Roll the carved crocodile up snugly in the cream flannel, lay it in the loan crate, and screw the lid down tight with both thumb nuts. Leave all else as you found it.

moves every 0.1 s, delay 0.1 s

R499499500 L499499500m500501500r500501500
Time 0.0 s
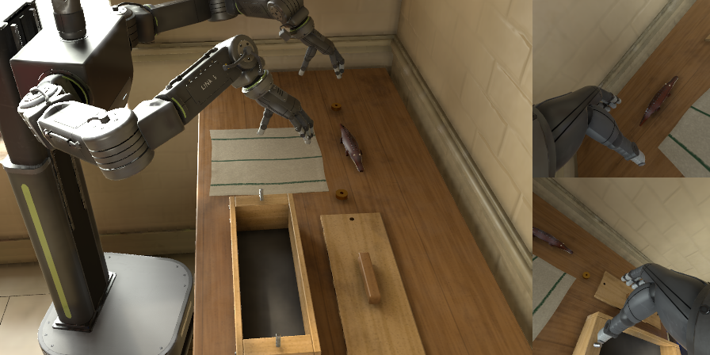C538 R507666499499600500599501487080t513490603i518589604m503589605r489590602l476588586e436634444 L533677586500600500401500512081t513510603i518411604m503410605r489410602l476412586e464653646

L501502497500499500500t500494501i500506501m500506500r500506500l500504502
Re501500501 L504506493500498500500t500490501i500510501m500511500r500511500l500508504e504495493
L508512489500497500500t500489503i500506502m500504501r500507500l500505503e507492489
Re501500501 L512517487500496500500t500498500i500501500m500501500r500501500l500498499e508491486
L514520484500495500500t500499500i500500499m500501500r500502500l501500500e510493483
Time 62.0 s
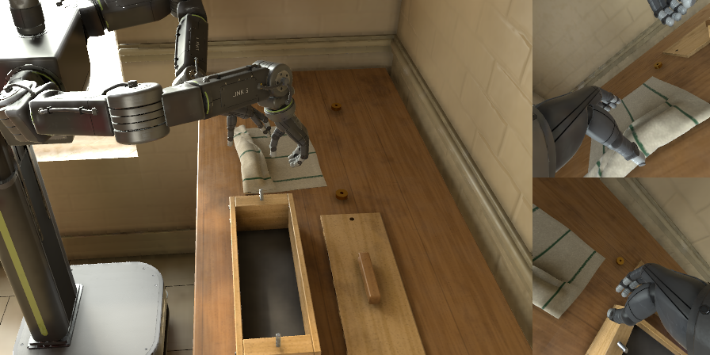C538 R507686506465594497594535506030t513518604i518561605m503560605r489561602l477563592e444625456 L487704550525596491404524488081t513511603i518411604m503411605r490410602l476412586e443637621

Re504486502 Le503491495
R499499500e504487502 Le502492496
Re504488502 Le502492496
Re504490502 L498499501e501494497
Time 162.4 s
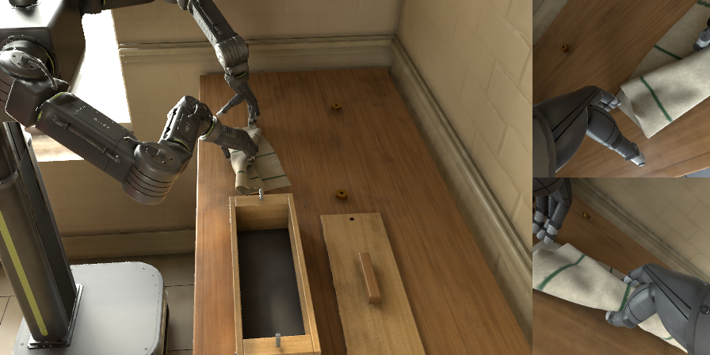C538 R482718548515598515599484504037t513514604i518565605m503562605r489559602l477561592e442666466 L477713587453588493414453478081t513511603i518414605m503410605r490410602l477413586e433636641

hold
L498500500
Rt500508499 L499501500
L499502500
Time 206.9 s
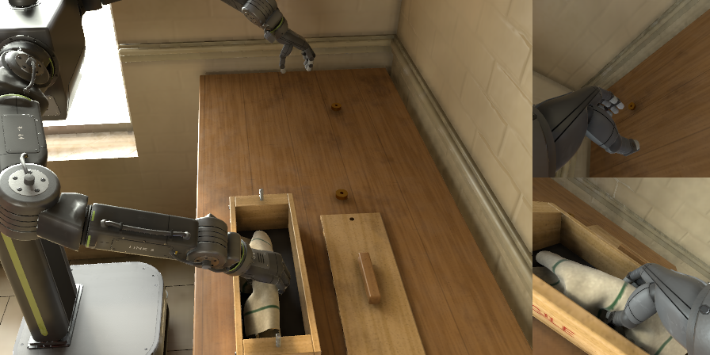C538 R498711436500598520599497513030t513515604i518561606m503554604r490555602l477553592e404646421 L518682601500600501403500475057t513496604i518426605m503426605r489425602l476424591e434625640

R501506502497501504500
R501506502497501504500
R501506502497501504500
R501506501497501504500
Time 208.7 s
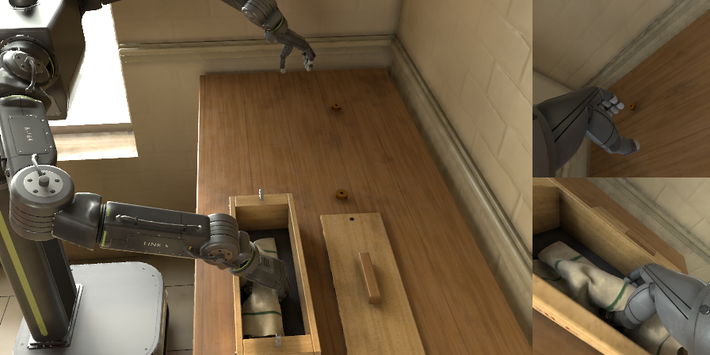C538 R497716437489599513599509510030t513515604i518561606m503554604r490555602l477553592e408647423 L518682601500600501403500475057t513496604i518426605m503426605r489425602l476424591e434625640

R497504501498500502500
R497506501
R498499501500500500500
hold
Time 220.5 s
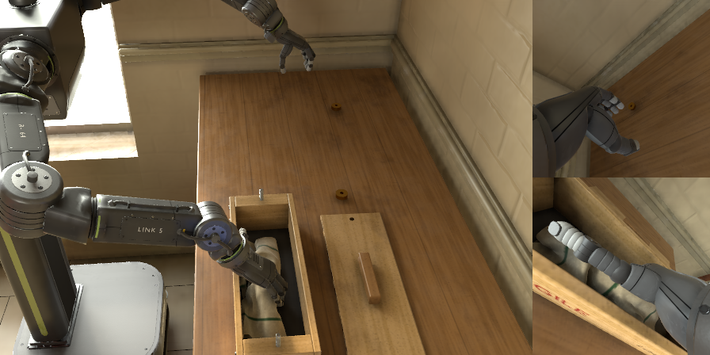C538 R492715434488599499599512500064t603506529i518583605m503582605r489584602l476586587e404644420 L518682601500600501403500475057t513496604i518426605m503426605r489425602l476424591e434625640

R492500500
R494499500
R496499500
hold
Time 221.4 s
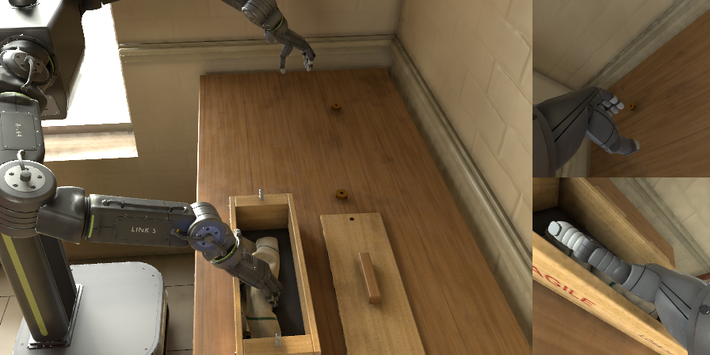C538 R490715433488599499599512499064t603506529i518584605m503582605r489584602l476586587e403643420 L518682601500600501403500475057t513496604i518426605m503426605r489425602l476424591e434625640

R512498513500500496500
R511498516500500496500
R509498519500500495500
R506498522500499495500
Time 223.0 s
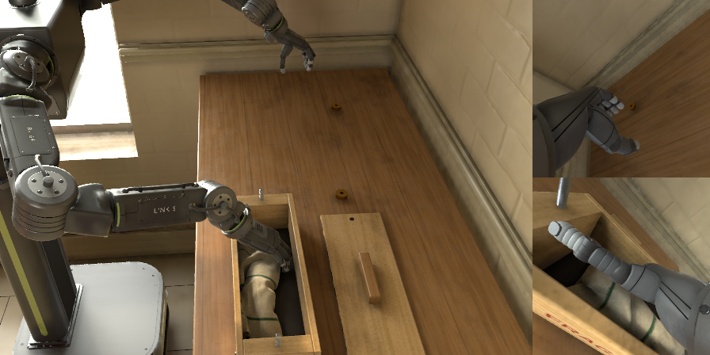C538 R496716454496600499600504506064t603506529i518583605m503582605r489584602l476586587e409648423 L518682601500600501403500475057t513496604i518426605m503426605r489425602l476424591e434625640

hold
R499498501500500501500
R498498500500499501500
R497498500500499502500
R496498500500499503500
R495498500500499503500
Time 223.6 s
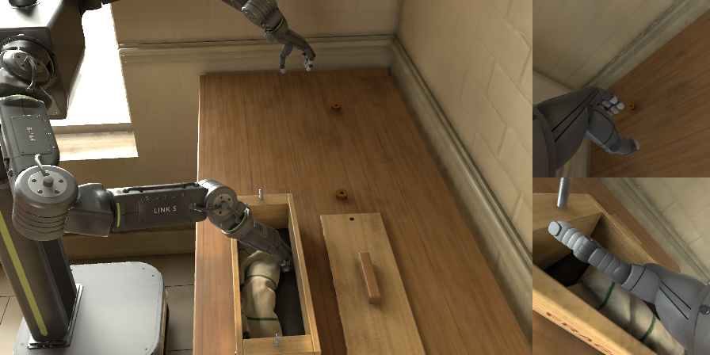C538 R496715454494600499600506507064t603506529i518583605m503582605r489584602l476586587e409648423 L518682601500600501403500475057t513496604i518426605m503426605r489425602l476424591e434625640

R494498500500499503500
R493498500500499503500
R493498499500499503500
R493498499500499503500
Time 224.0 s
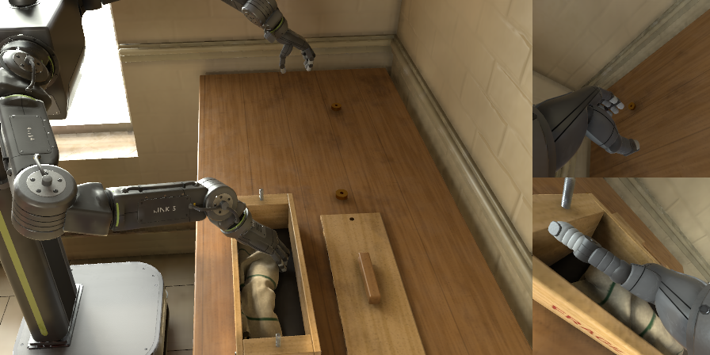C538 R494715454491600499599509508064t603506529i518583605m503582605r489584602l476586587e408647423 L518682601500600501403500475057t513496604i518426605m503426605r489425602l476424591e434625640

R492499499500499503500
R492499500
R492499500500500502500
R492499501500500502500
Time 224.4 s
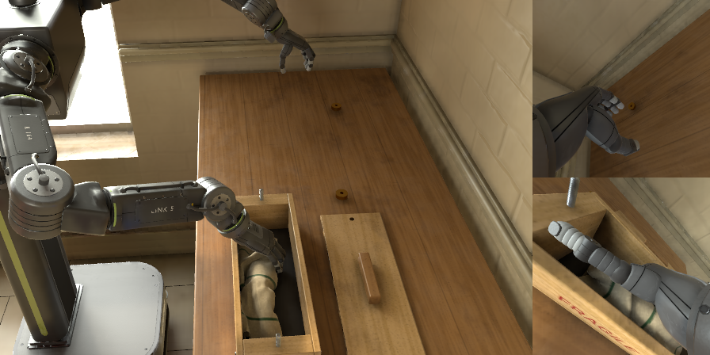C538 R491715454488599499599512509064t603506529i518583605m503582605r489584602l476586587e407647422 L518682601500600501403500475057t513496604i518426605m503426605r489425602l476424591e434625640

R492499501
R492499500
R492498500500500501500
R492499500
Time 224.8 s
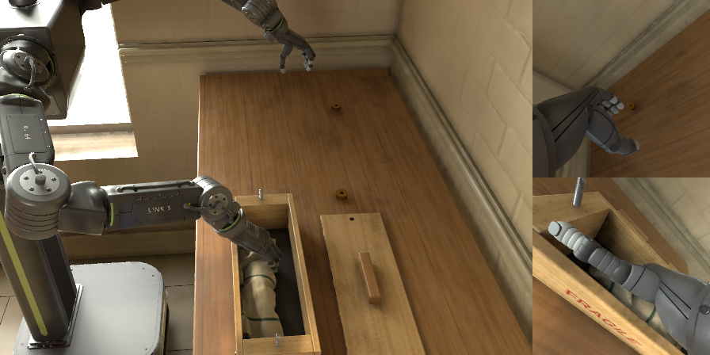C538 R489715454486599499599514509064t603506529i518583605m503582605r489584602l476586587e406646422 L518682601500600501403500475057t513496604i518426605m503426605r489425602l476424591e434625640

R493499501
hold
hold
R498499500
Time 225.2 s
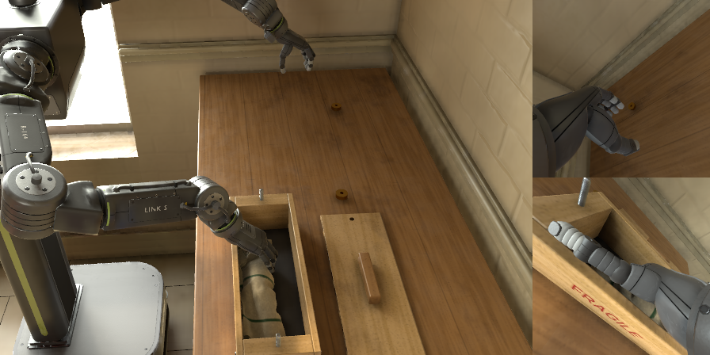C538 R488715454486599499599514509064t603506529i518583605m503583605r489584602l476586587e405645421 L518682601500600501403500475057t513496604i518426605m503426605r489425602l476424591e434625640

hold
hold
hold
R504496499
R509492498500501498500
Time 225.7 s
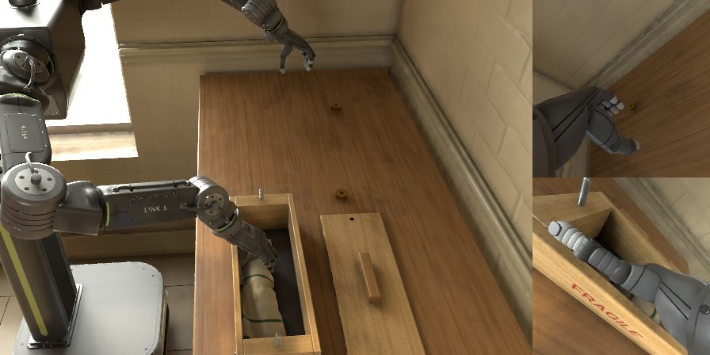C538 R488715453486599499599514509064t603506529i518583605m503583605r489584602l476586587e405645421 L518682601500600501403500475057t513496604i518426605m503426605r489425602l476424591e434625640

R512487498500501497500
R512483498500500496500
R511477497500500496500
R509472496
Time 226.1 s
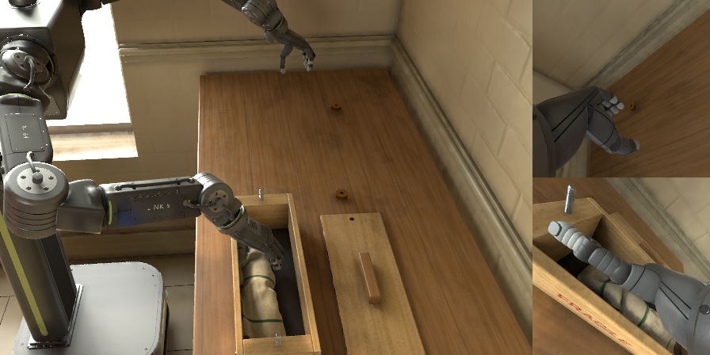C538 R493709452490599499599510508064t603506529i518583605m503582605r489584602l476586587e406645422 L518682601500600501403500475057t513496604i518426605m503426605r489425602l476424591e434625640

R506467493500500497500
R504465492500500497500
R504465490500500496500
R505467490500500496500
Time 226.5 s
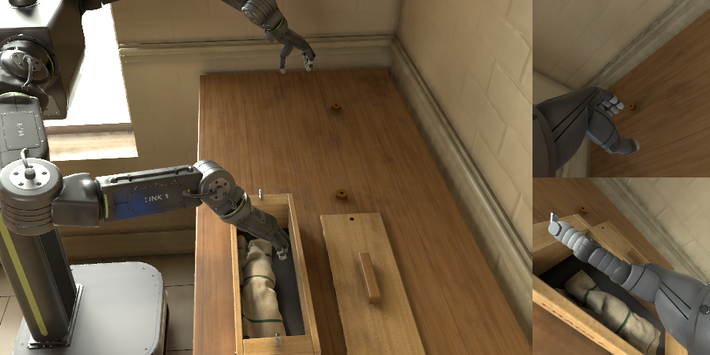C538 R494700450493600499599507508064t603506529i518583605m503582605r489584602l476586587e405642421 L518682601500600501403500475057t513496604i518426605m503426605r489425602l476424591e434625640

R509470490500500497500
R512473489500501497500
R515476488500501497500
R516480487500501497500
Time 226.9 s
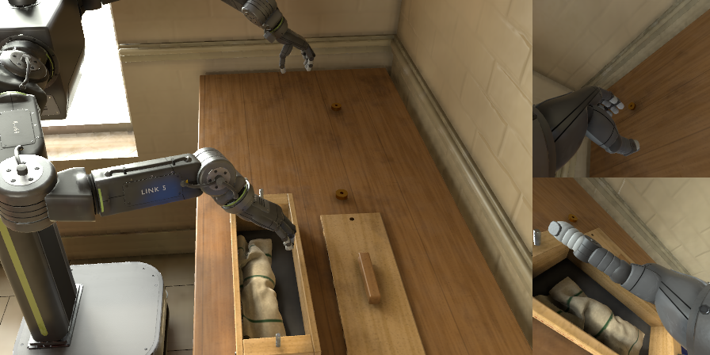C538 R499690445497600500600503508064t603506529i518583605m503582605r489584602l476586587e405641420 L518682601500600501403500475057t513496604i518426605m503426605r489425602l476424591e434625640

R516484488500501497500
R515487490500501497500
R510492494
R505495497
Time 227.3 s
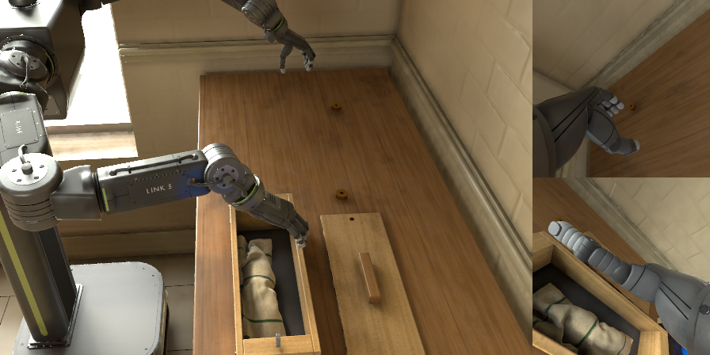C538 R504687442499600500600501507064t603506529i518583605m503582605r489584602l476586587e408641422 L518682601500600501403500475057t513496604i518426605m503426605r489425602l476424591e434625640

hold
hold
hold
B501500500
B507498500
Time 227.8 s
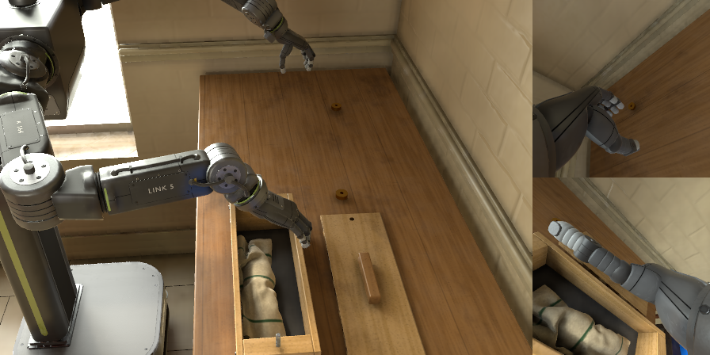C538 R504686442499600500600501507064t603506529i518583605m503582605r489584602l476586587e408641422 L518682601500600501403500475057t513496604i518426605m503426605r489425602l476424591e434625640

B518494500
B530490500
B540487499
B545486499
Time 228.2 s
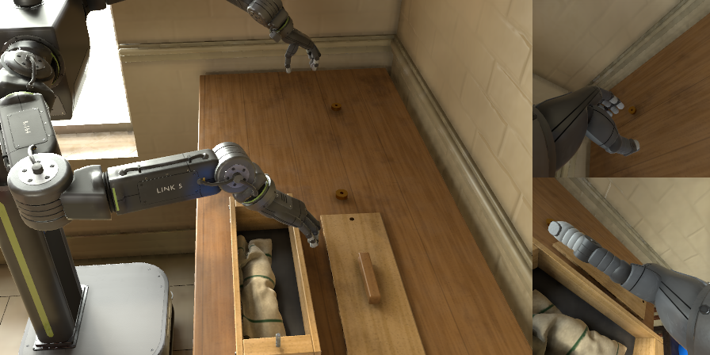C538 R512686440500600500600500507064t603506529i518583605m503582605r489584602l476586587e420641419 L526682599501600500403501475057t513496604i518426605m503426605r489425602l476424591e446625637

B546486499
B543486500
B536488500
B525492500
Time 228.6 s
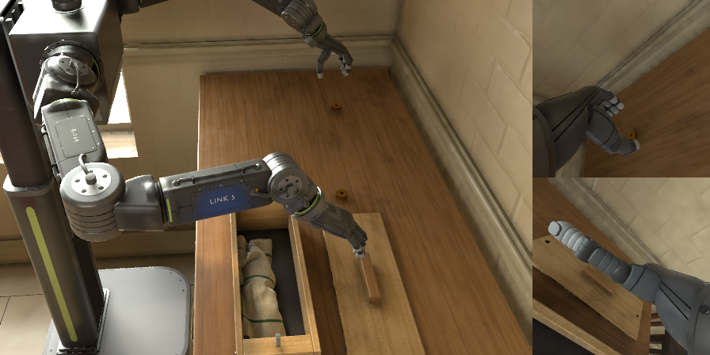C538 R532687435499600500600501506064t603506529i518583605m503582605r489584602l476586587e437641414 L547682594500600501403500475057t513496604i518426605m503426605r489425602l476424591e464625633

B513496499
hold
hold
hold
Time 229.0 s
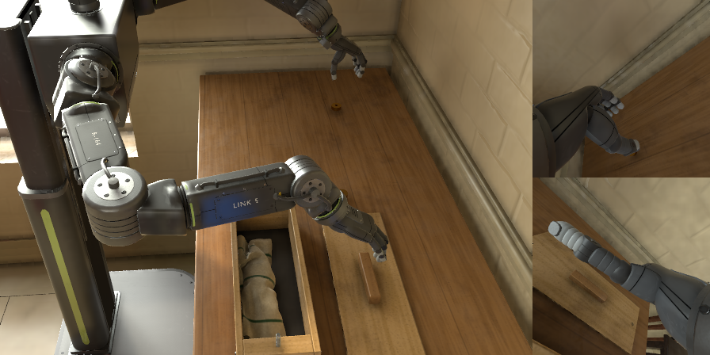C538 R537686434499600500600501506064t603506529i518583605m503582605r489584602l476586587e440641413 L551682593500600501403500475057t513496604i518426605m503426605r489425602l476424591e467625632

hold
hold
hold
hold
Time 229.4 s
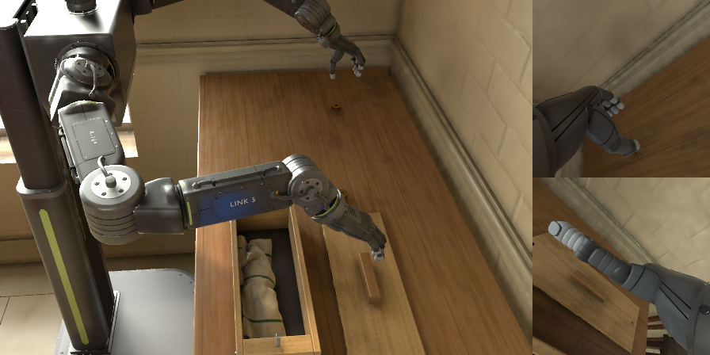C538 R537687434499600500600501506064t603506529i518583605m503582605r489584602l476586587e441641414 L551682593500600501403500475057t513496604i518426605m503426605r489425602l476424591e467625632

hold
Rl501500501
Lt500503501i499496501m500507498r500503499
Rl501500500 Lt500508500i497491500m500523489r500517494l502511502
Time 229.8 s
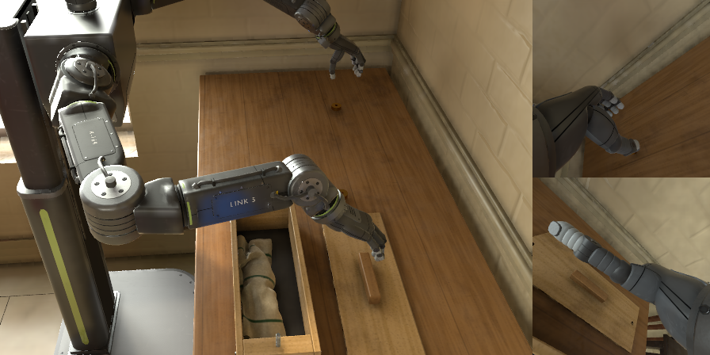C538 R536686434499600500600501506064t603506529i518583605m503582605r489584602l476586587e440641414 L551682593500600501403501475058t513496604i518425605m503426605r489425602l476424591e467625632

Lt500512500i496488499m501535469r501536478l504532496
Lt500511499i496490498m502528463r502536460l506544476
Lm501513474r500521462l503530460
Lt500503499l501511465
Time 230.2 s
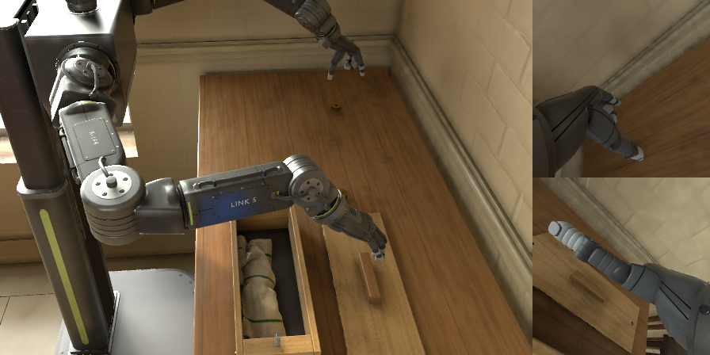C538 R537686434499600500600501506064t603506529i518583605m503582605r489584602l476585587e440641414 L551682593500600501403500475060t513509604i513411604m505463568r490466564l482468569e467625632

Lm500501495r501501494
Lr500500498l500498495
R500500502t494492522i500495500m500495500r500496500l501498501 L499501502t500492501i500504501r500500498l501499498
R501501505t477485546i500490500m500490500r500491500l501494503 L498503505500501500500t500486501i500510501
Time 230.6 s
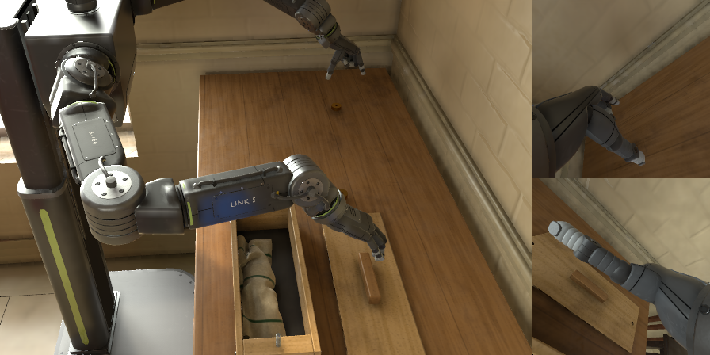C538 R537686434499600500600501506064t603506530i518583605m503582605r489584602l476585587e441641414 L551682593500600501403500475060t513510603i513411604m505464563r491466557l482467551e467625632

R503502507t454487560i500488500m500488500r500489500l501492504 L497505508t500485501i500511501
R505503510t432498552i500490500m500495500r500489500l501492503 L497507511500502500500t500489500i500513500
R506504511t430509531i500495500m500495500r500496500l501492502 L498509513500502500500i500506500
R507505512i500497500r500496500l500493501 L498511514499503500500i500506500
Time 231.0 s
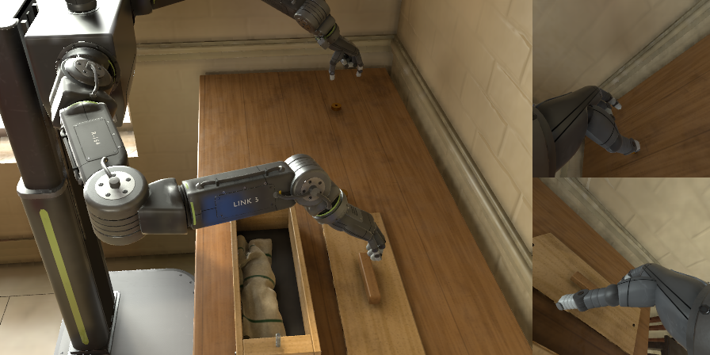C538 R538688436499600500600501506063t535494602i518569605m503571605r489571602l477574591e443642415 L551684595500600501403500477035t513493604i513427605m505464563r492466556l482467550e466626633

R507506512t478510502 L498512515499503500500
R508507512t494510500l501499500 L498513515500503500500
R508508511t499502500i500499500m500499500 L498514516500503500500
R508509511t500510500i500494499m500497499 L498515515500503500500
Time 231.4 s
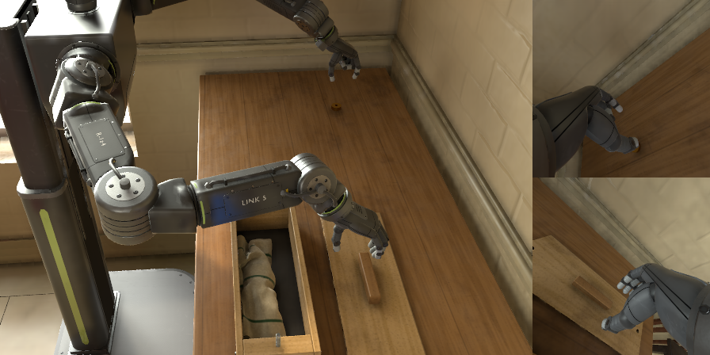C538 R541690440499600500600501506049t513506605i518568605m503568605r489569602l477570592e446644417 L551688600500600500402500480033t513492604i513430605m505464563r492466556l482467550e465629636

R508510511t500503500i499500500m501500500 L498516515500503500500
R508511510t500504500i500502500m500501500 L498517515500503500500
R508511509 L498518514500503500500
R508512508 L498519513499503500500
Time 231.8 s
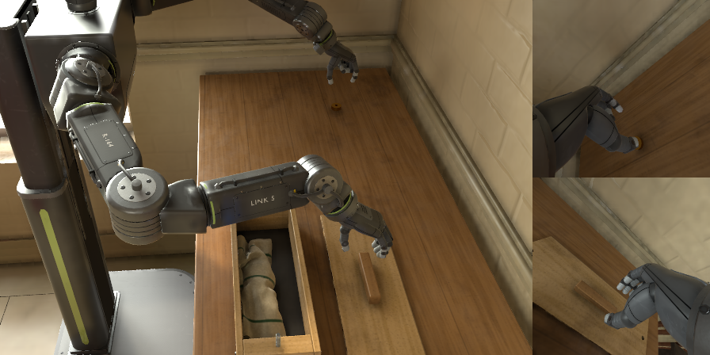C538 R544693442499600500600501506045t513510605i518567605m504568605r489569602l477570592e449646419 L550693604500600500401500483033t513492604i513430605m505464563r492466556l482467550e463632638

R507512507 L498519513500503500500
R506513505 L498517513500503500500
R506512504 L498517513500503500500
R505512503 L498517512500503500500e498506501
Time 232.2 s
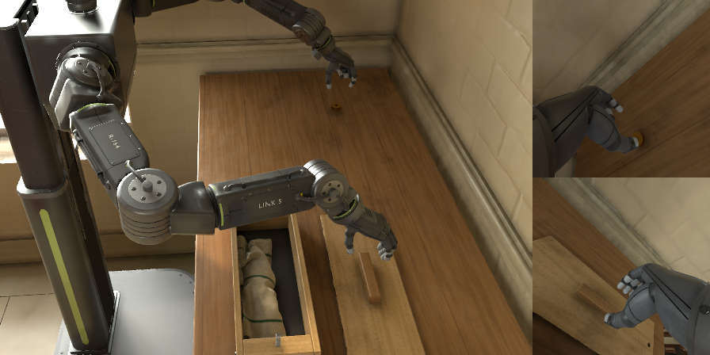C538 R546697444499600500600501506045t513510605i518568605m503568605r489569602l477570592e452648421 L550699608499600500401499487033t513492604i513430605m505464563r492466556l482467550e462635639

R505512502 L498517511500503499500e500506500
R504513501 L498517509
R503513501 L498516508500502500500
R502512501 L498515508500502500500
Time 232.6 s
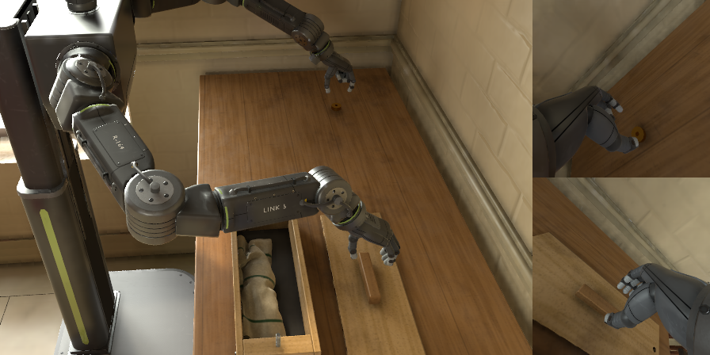C538 R549702445499600500600501506045t513510605i518568605m503568605r489569602l477570592e453650423 L550706612500600500401500490033t513492604i513430605m505464563r492466556l482467550e462637639

R502511500 L499513508500502500500
R502510500 L499512507
R502508500 L499510506
hold
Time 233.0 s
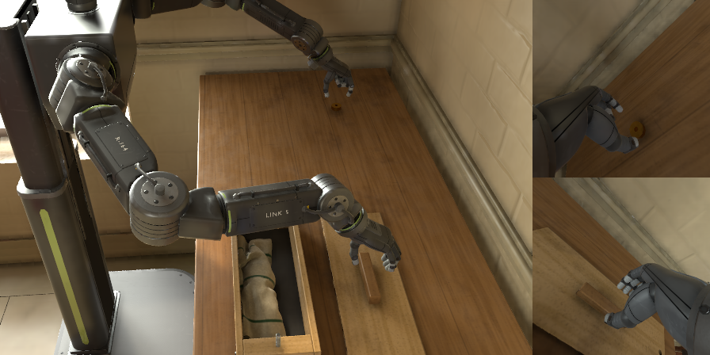C538 R549706445499600500600501506045t513510605i518568605m503568605r489569602l477570592e454652424 L550710614500600500400500491033t513492604i513430605m505464563r492466556l482467550e461639639

hold
hold
L498500500
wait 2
R499501501 L499501500500501500500
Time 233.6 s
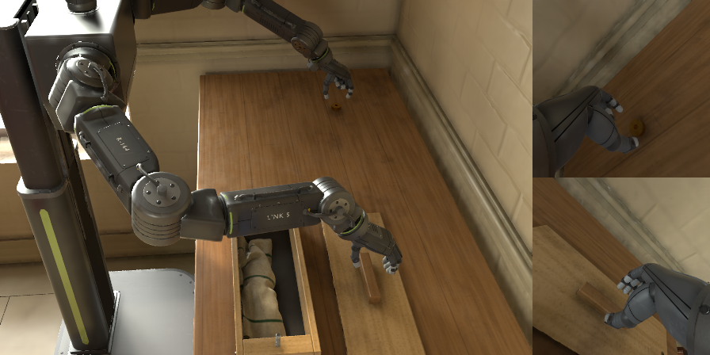C538 R550707445499600500600501506045t513510605i518568605m503568605r489569602l477570592e455652424 L550711614500600500400500492033t513492604i513430605m505464563r492466556l482467550e461639639

R499504501 L499503500
R499507501 L499505501
R498509501 L499507501
R498511500 L498509501
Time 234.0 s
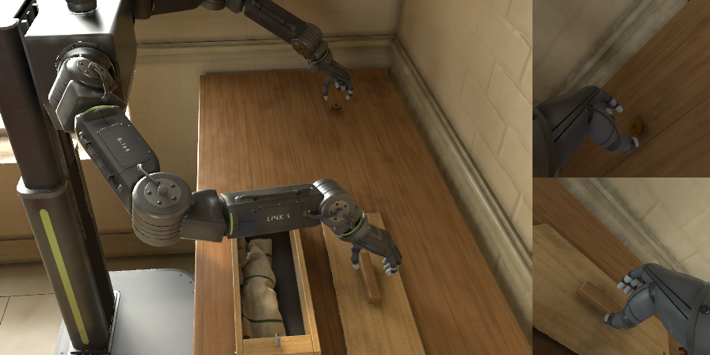C538 R550709445499600500600501506045t513510605i518568605m503568605r489569602l477570592e455653424 L550713615500600500400500492033t513492604i513430605m505464563r492466556l482467550e462640639

R498512500 L498510500
R498513500 L498510500
R498512500500501500500 L498510500
R499512500 L498510501
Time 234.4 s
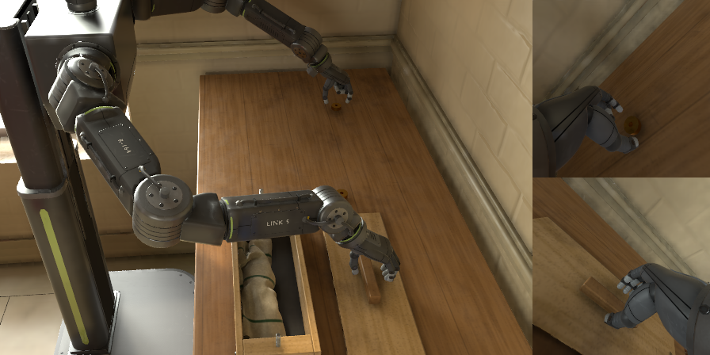C538 R550713445499600500600501506045t513510605i518568605m503568605r489569602l477570592e455655425 L550716615500600500400500492033t513492604i513430605m505464563r492466556l482467550e462642638

R499511500 L498510501
R499510500 L499509500
R499508501 L499508500
R499505501
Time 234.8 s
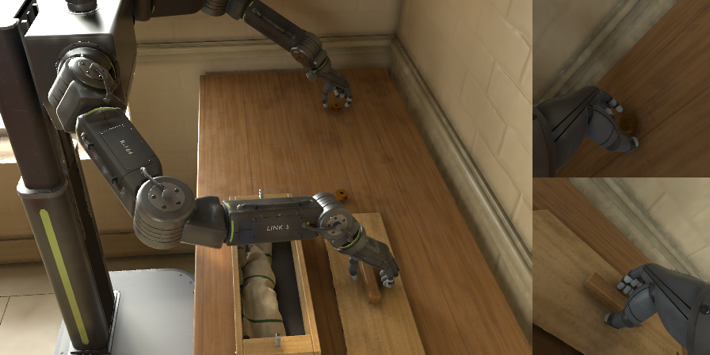C538 R550716445499600500600501505045t513510605i518568605m503568605r489569602l477570592e455656426 L550719615500600500400500492033t513492604i513430605m505464563r492466556l482467550e462644638

L498502500
hold
L498500500
hold
hold
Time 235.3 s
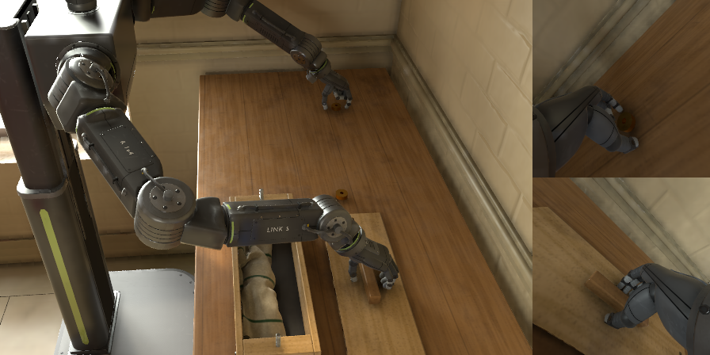C538 R550717445499600500600501505045t513510605i518568605m503568605r489569602l477570592e455656426 L550720615500600500400500492033t513492604i512430605m505464563r492466556l482467550e462644637

hold
hold
hold
L499501500i499500500
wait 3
Rt500504500i500495500m500496500r500495500l500496500 Lt500495500i500505500
Rt500510500i500490500m500490500r500490500l500491500 Lt500490500i501511500
Rt500511500i500488500m500488500r500488500l500489500 Lt500488500i501513500
Rt500511500i500488500m500488500r500487500l500489500 Lt500489500i501512500
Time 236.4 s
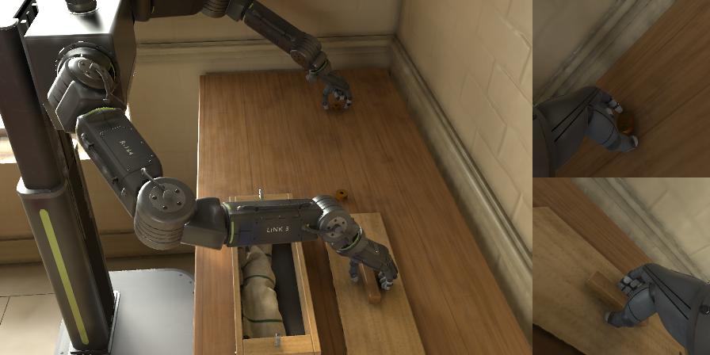C538 R550717445499600500600501505029t513518605i518559605m503560605r489560602l477562592e455657426 L550720614500600500400500492022t513484604i512436605m505464563r492466556l482467550e462644637

Rt500505500i500499500m500498500r500494500l500494500 L498501501t500492499i501510499m500500499r500500499
Rt500512497i499494498m500497499r500495500l500494500 Lt502479494i503522494m501500497r500500497l500500498
Rt502522492i499489496m500495498r500495498l500496500 Lt503469487i505532486
Rt503532485i499483494m500491497r501494498 Lm500500497l500500498
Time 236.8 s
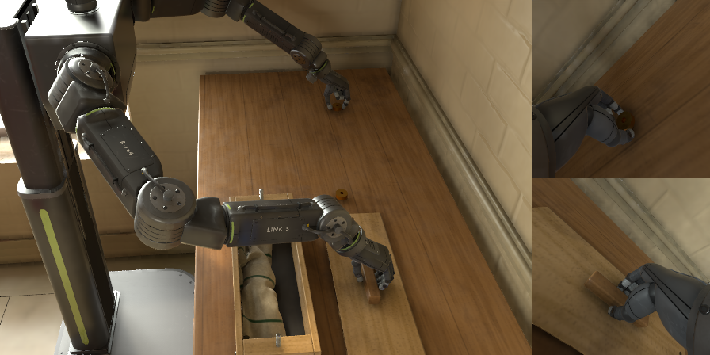C538 R550717445499600500600501505018t513523605i517554605m503555605r489554603l477555592e455657426 L550720615500600500400500492012t513477604i513442605m505464561r492466554l482467549e462644637

Rr501493498l500497499 Li505530486m500500497r500500498l501500498
Rt504531485i500483494m501491497r501494498 Lt503474490i504528488r500500498
Rl501497499 Lt502477491i504525490m500500497r500500498l500500498
Rt503530486 Lt502481493i503522492r500500498l500500498
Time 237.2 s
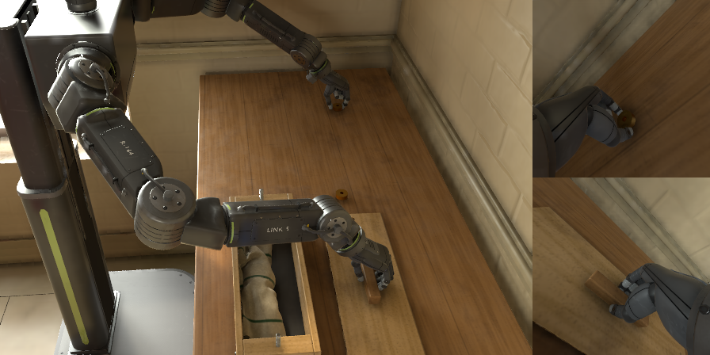C538 R550717445499600500600501506016t513525604i518553605m504554605r490554603l477553592e455657426 L550720615500600500400500492010t513476604i515443605m506464557r492467552l483467546e462644637

Rt502529487i499485494m500492497l501498500 Lt502483494i501520493m500500497r500500498
Rt502527488i499486495m500493497 Lt503484495i500518494r500500498l500500498
Rt502525490i499487496r500495498l500499500 Lt503486496i503516496m500499498r500499498
R499496501t502524490m500494498l500498500 L499494500t502486496i503515496l500499499
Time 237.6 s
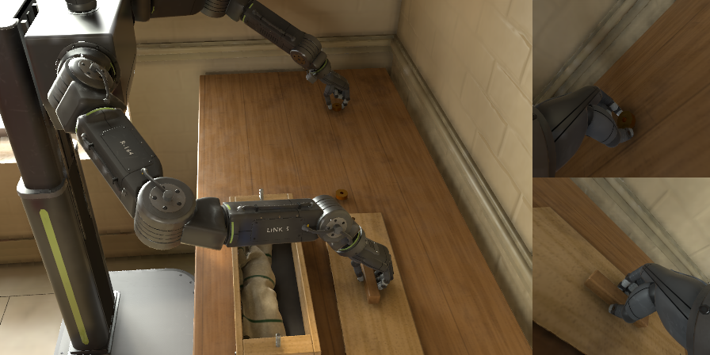C538 R550717445499600500600501506016t514524604i518553605m504554605r490553603l477553592e455657426 L550720615500600500400500492011t513477604i512443605m505464554r492467549l482467544e462644637

R498491501 L500486500t501487496i502514496m500499499r500499499l500499499
R498486501t501523491i499488496r500496499 L500478499t500489497i501511497m500499499r500499499
R498482500 L499473498t500494499i501507499l500499499e498485504
R497480500t499522492l500498499 L498472497t500495499i501505499r500499499e500484503
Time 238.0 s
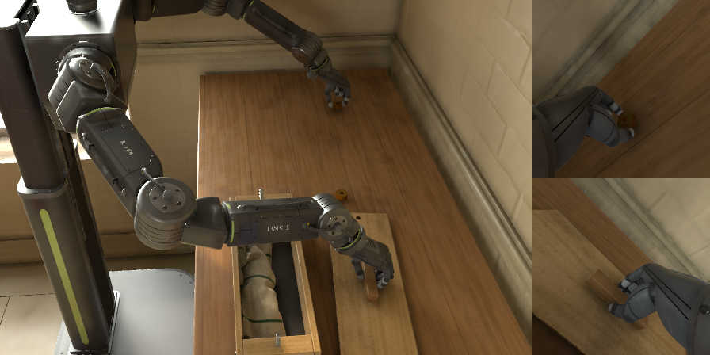C538 R550715445499600500600501506016t515525604i518554605m503553605r489552602l477552592e455655425 L550716614500600500400500492013t513478604i512443605m505462553r492465548l482466543e462642639

R497479500m500495498e500490497 L497472494i501506499m500500501
R497479501t499521492l500499500 L497474491499501500500t500493498r500499500l500500501
R496479500 L495476488t500491498i501509498
R496479500 L492479485499502500500t500489498i501511497
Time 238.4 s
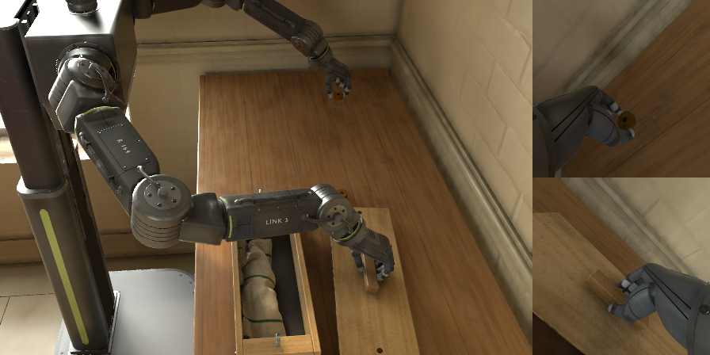C538 R549708445499600500600501505016t515524604i518554605m503553605r489552602l477551592e454652424 L550706612500600500400500493013t513478604i513443605m505462554r492464548l481465543e461636640

R495478500 L489480482500503500500t501487497i502514496m500500499
R493477500 L485480478500505500500t501485496i503515495r499500499l500500499
R490475501t498522492l501498500 L482481474500506500500i503515495
R488474500 L479481471500508500500t501484495i502516495
